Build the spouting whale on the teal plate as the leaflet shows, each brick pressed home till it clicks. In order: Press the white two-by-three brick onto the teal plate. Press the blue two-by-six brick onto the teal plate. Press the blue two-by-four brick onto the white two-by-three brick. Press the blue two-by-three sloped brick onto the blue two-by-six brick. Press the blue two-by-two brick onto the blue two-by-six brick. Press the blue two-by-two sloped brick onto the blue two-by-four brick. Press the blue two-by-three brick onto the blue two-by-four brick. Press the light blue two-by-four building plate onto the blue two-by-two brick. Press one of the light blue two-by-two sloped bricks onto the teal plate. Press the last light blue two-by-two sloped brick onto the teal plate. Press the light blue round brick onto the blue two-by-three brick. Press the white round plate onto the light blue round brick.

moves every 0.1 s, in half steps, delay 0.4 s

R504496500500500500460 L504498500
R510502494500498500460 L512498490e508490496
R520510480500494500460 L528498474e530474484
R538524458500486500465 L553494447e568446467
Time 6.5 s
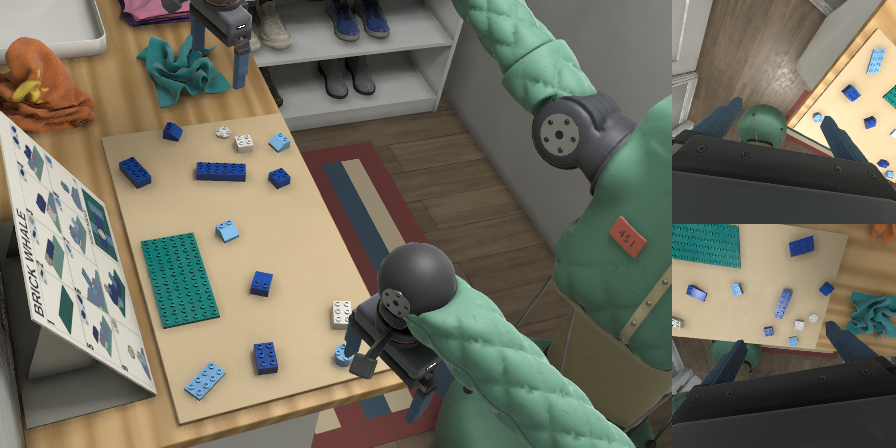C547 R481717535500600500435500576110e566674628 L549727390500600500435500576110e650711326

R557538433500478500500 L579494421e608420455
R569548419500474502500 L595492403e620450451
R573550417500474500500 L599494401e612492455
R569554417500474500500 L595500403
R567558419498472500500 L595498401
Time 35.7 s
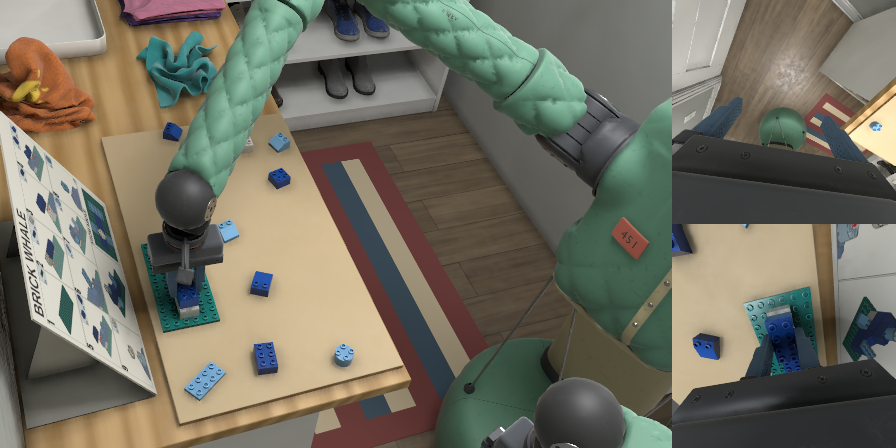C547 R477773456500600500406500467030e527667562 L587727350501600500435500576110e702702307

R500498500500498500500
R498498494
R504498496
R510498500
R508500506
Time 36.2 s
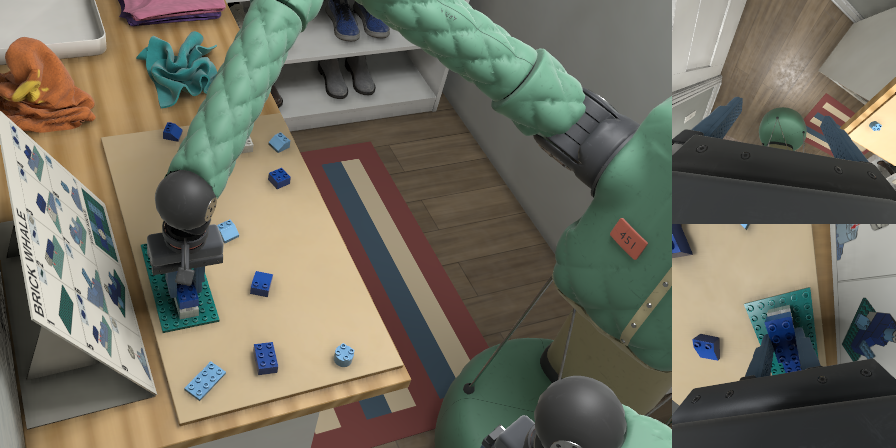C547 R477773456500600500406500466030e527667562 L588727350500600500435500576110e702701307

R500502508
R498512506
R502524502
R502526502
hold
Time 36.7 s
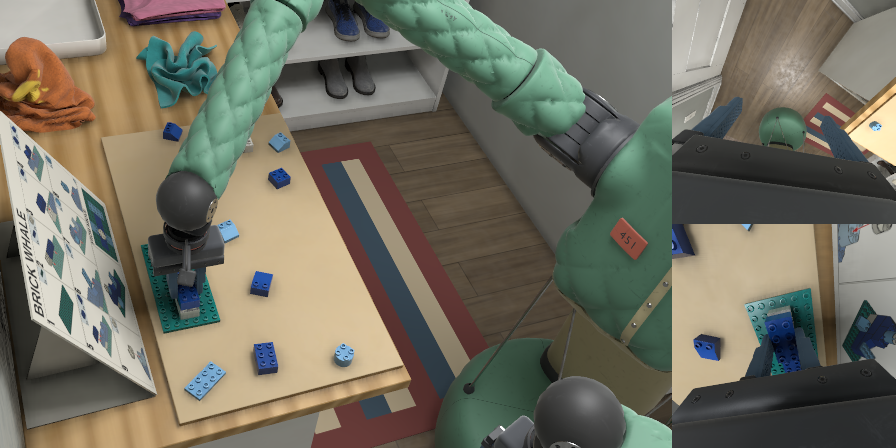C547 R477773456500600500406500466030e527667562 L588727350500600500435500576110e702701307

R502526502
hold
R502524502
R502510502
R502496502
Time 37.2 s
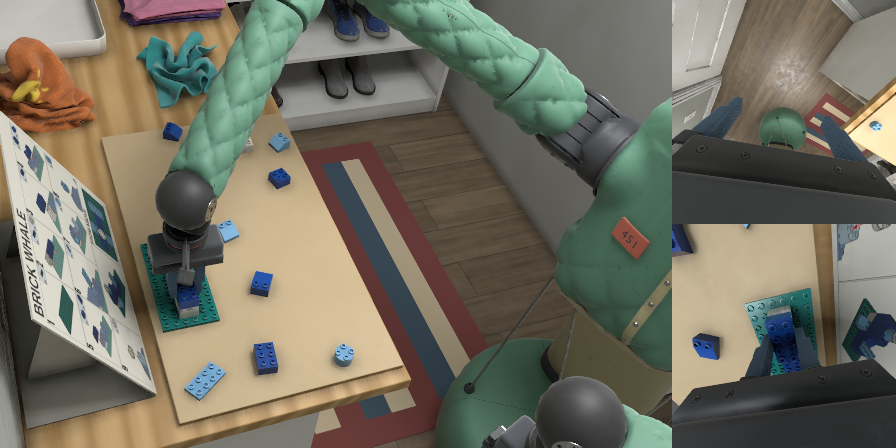C547 R477773456500600500406500466030e527667562 L588727350500600500435500576110e702702307

R502492500
R504492498
hold
hold
R504496500
hold
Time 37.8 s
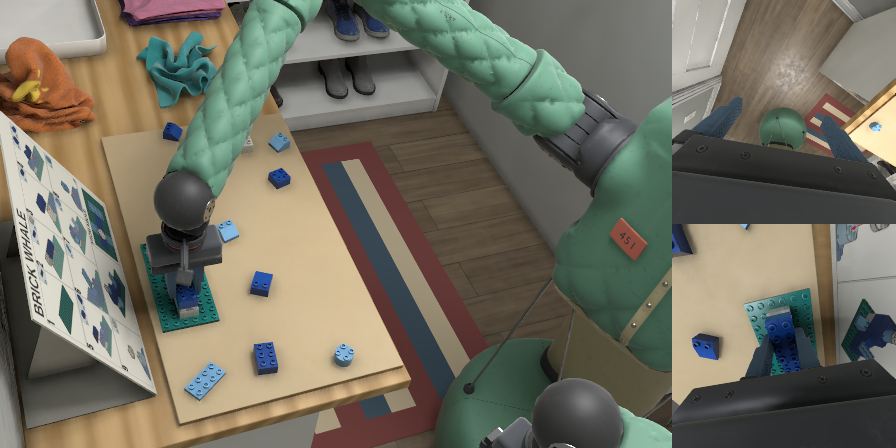C547 R477773456500600500406500466030e527667562 L587727350501600500435500576110e702701307

hold
hold
R502496500
R502496498500502500500
hold
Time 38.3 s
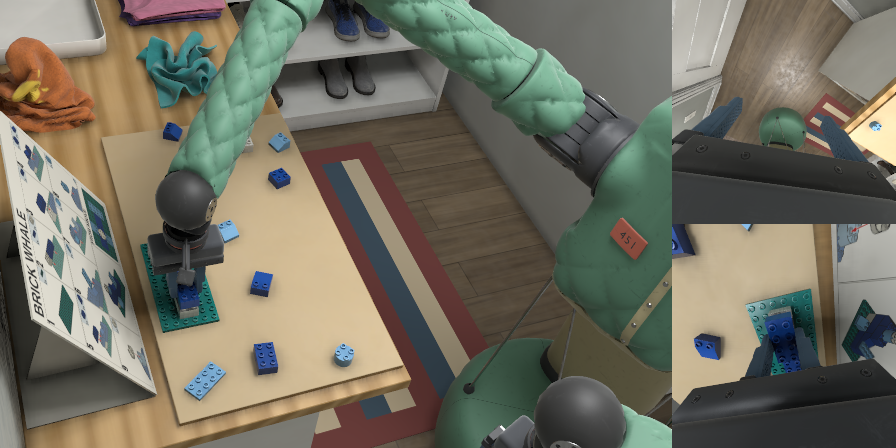C547 R477773456500600500406500466030e527667562 L587727350501600500435500576110e702701307

hold
hold
R502498502
hold
hold
R502496500
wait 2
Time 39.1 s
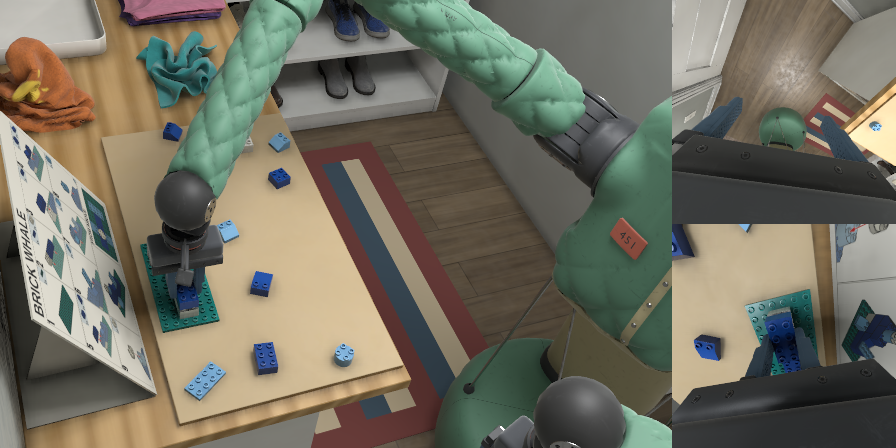C547 R477773456500600500406500467030e527667562 L587727350501600500435500576110e702701307

R502500500
R502504500500498500500
R502514502
R502522502
R502524502
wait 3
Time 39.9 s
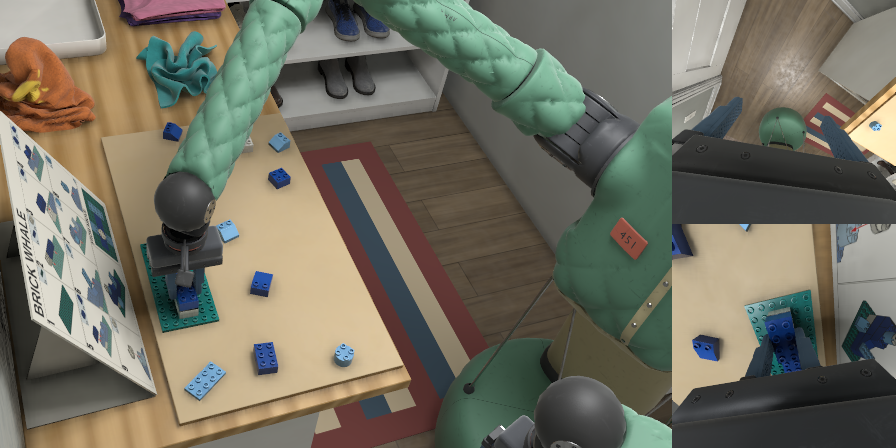C547 R477773456500600500406500466030e527668561 L588727350500600500435500576110e702701307

R502508504
R502498504500500500515
R502496504500500500514
hold
hold
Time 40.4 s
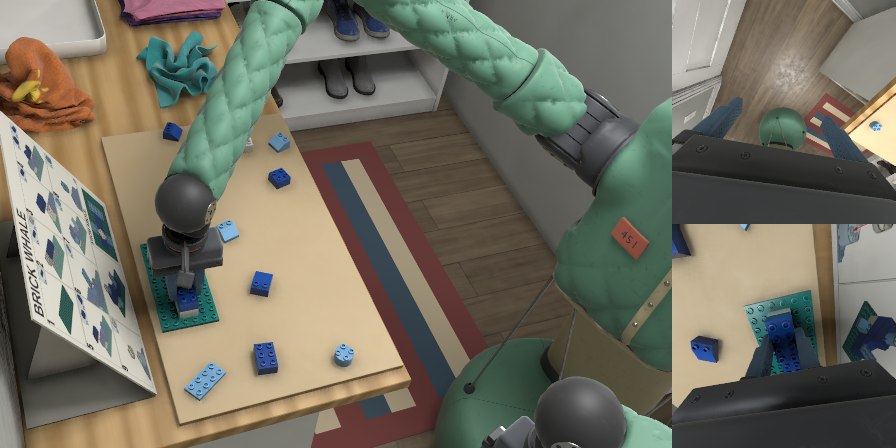C547 R477774456500600500406500466030e527668561 L588727350501600500435500576110e702702307

R506488500500500500506
R504468500
R506450502502502500500
R524454512500510500500
R548472522500520500500
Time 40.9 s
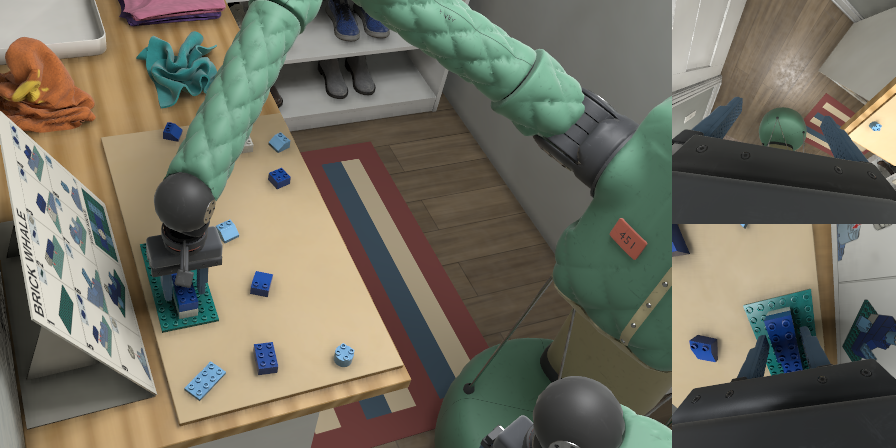C547 R477774456500600500406500466044e527668562 L587727350501600500435500576110e702701307

R574486535500532502500
R596494543500540500500
R604502547500542500500
R594508543502540500500
R572522531502532498500
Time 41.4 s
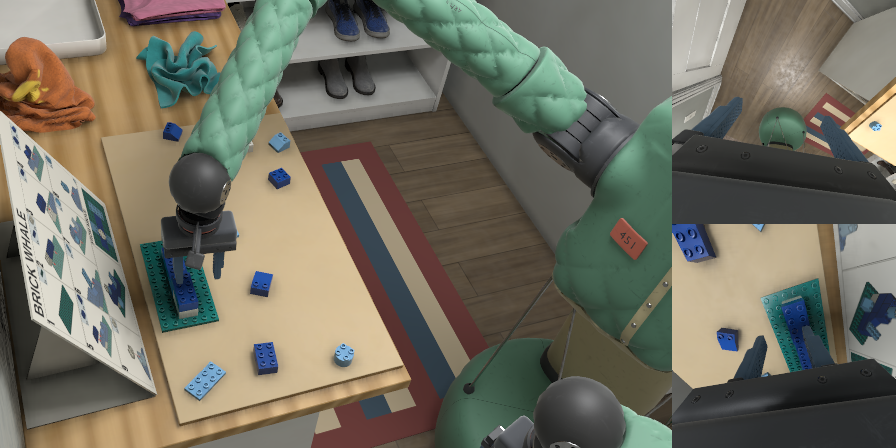C547 R486766461499600500402499480050e532663570 L587727350501600500435500576110e702701307

R548530522500520498500
R524520512500510498500
hold
hold
hold
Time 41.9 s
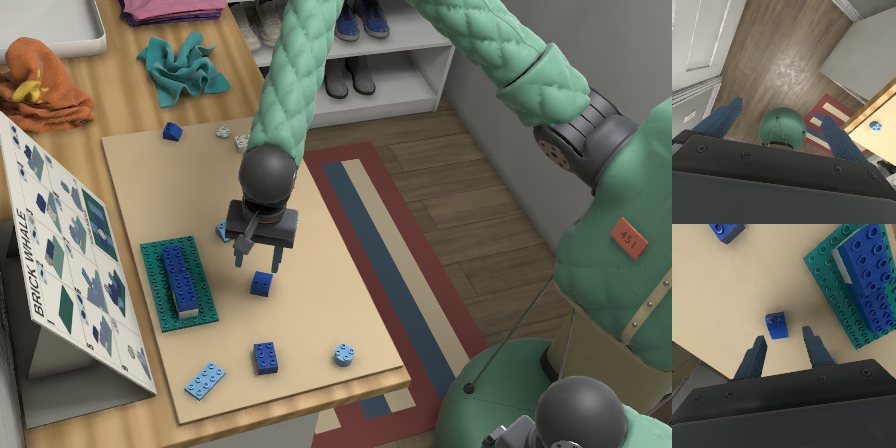C547 R507770470499600500401499511050e538661581 L588727350500600500435500576110e702701307

R504516496
R504534494
R502538496
R502532498
R504518500500500502500
R504506502
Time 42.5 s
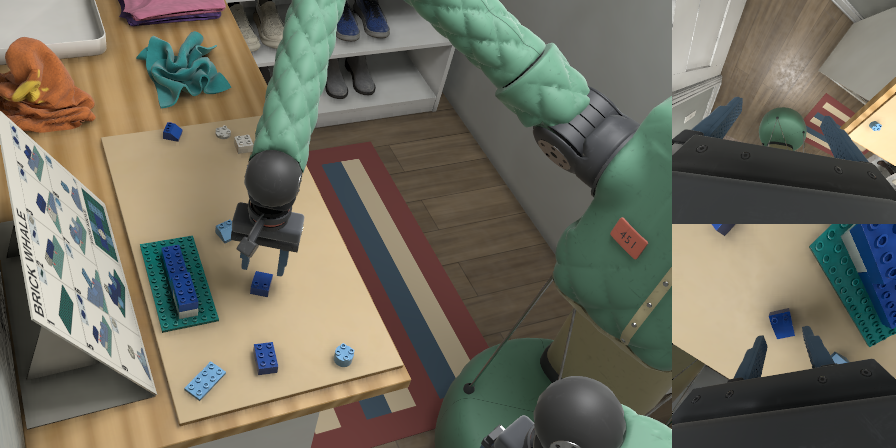C547 R509774470500600500401500513050e536662580 L588727350500600500435500576110e702701307

hold
hold
R502496500500500500460
R502496500500500500460
R502496500500500500460
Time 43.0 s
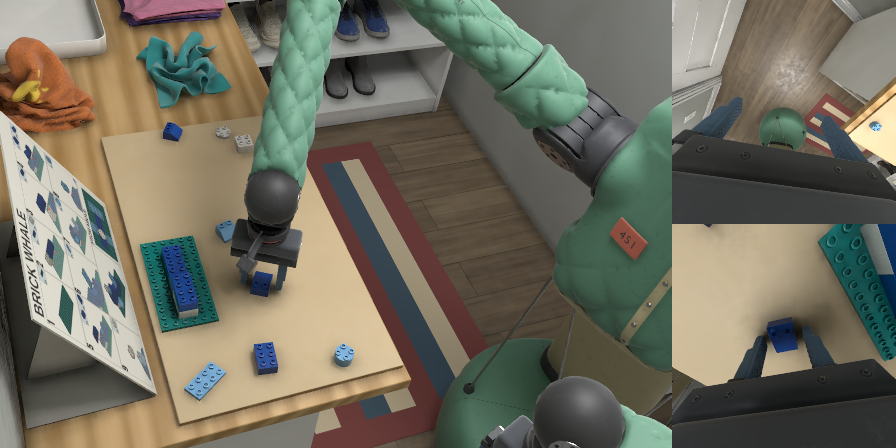C547 R509781470499600500401499513050e535663578 L587727350501600500435500576110e702701307

R502496500500500500468
R502492500
R502470498
R502448498
R502458498
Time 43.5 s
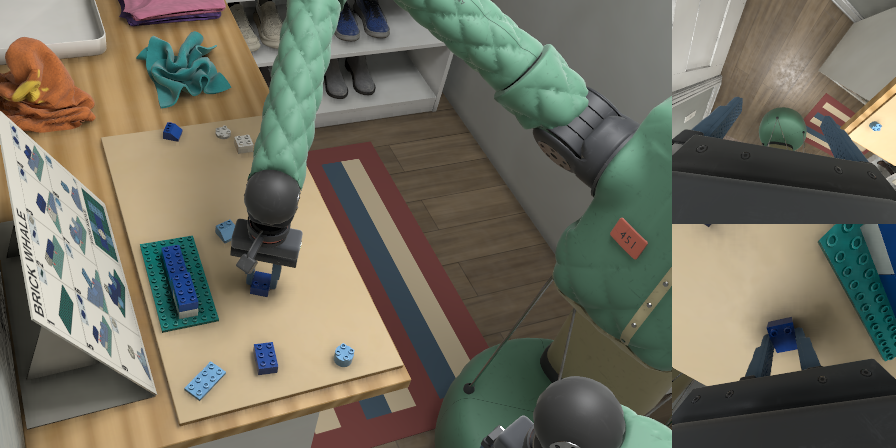C547 R509780470500600500401500513031e535663578 L587727350501600500435500576110e702701307

R504484500
hold
hold
hold
hold
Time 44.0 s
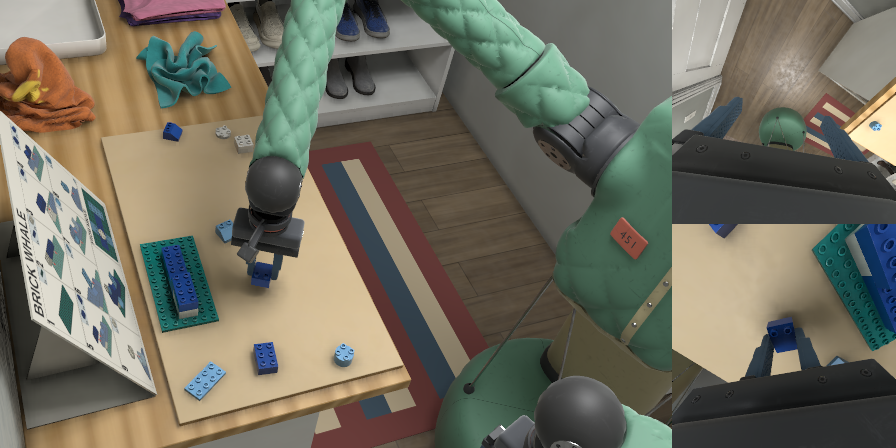C547 R509773469500600500401500513030e537661580 L588727350500600500435500576110e702701307

R486470502500494500500
R464448502500486500500
R436452501500478500500
R418470501500470500500
R404484501500464502500
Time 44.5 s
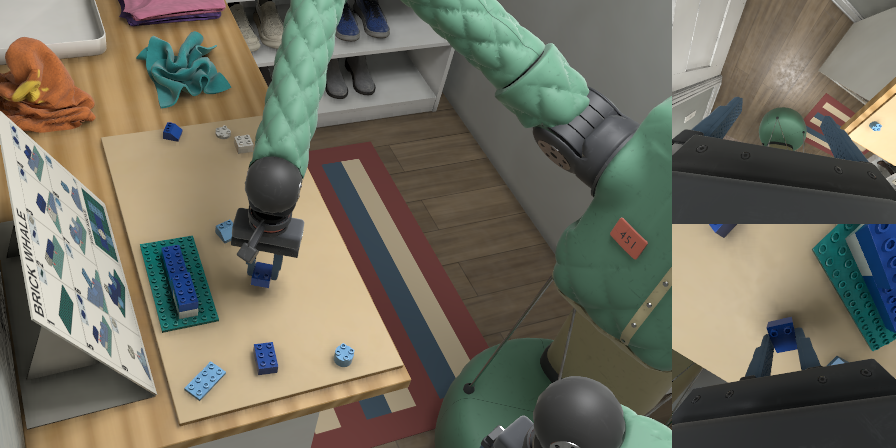C547 R507772470500600500401500511030e537661581 L587727350501600500435500576110e702701307

R404492503500464502500
R408494503500466502500
R416498505500468502500
R444514503500478502500
R472528500500488502500
